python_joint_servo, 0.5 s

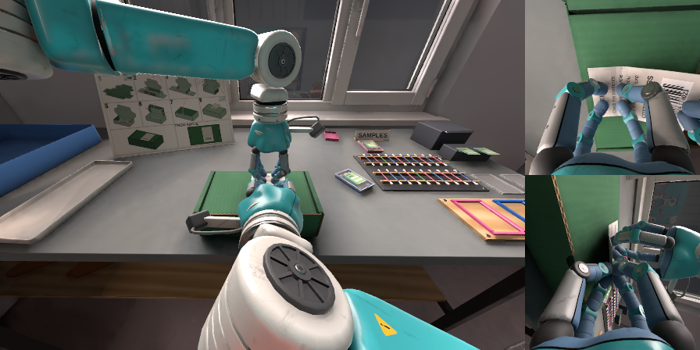R joints 14 3 -64 108 -52 -83 111, 399 -13 838, 93 -4 -36, 22 -72 66, 2, tips 0 -8 122, 7 0 121, 0 8 121, -8 0 122. L joints 76 11 -73 65 74 -83 110, 479 -14 819, 0 0 -100, -73 -68 0, 18, tips 0 15 122, 17 0 122, 0 -16 122, -17 0 122. Torso joints 432. Base. Head 0 35. Camera 164 0 1042, 82 0 -57, 0 -100 0
right.servo_j([0.250, 0.057, -1.119, 1.878, -0.904, -1.456, 1.943])
right.gripper.move(0.002)
right.move_thumb(0.000, -0.008, 0.122)
right.move_index(0.007, 0.000, 0.121)
right.move_middle(0.000, 0.008, 0.121)
right.move_ring(-0.008, 0.000, 0.122)
left.servo_j([1.322, 0.193, -1.276, 1.131, 1.295, -1.453, 1.928])
left.gripper.move(0.018)
left.move_thumb(0.000, 0.015, 0.122)
left.move_index(0.017, 0.000, 0.122)
left.move_middle(0.000, -0.016, 0.122)
left.move_ring(-0.017, 0.000, 0.122)
torso.move(0.432)
base.move(0.000, 0.000, 0.000)
head.move(0.001, 0.611)

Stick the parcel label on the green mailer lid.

right.servo_j([0.251, 0.056, -1.118, 1.881, -0.903, -1.458, 1.940])
right.gripper.move(0.000)
right.move_thumb(0.001, -0.003, 0.118)
right.move_index(-0.001, 0.002, 0.117)
right.move_middle(0.000, 0.002, 0.117)
right.move_ring(-0.001, 0.002, 0.118)
left.servo_j([1.308, 0.187, -1.288, 1.118, 1.291, -1.441, 1.921])
left.gripper.move(0.026)
left.move_thumb(0.000, 0.021, 0.125)
left.move_index(0.019, 0.000, 0.124)
left.move_middle(0.000, -0.019, 0.124)
left.move_ring(-0.019, 0.000, 0.124)
head.move(0.000, 0.611)
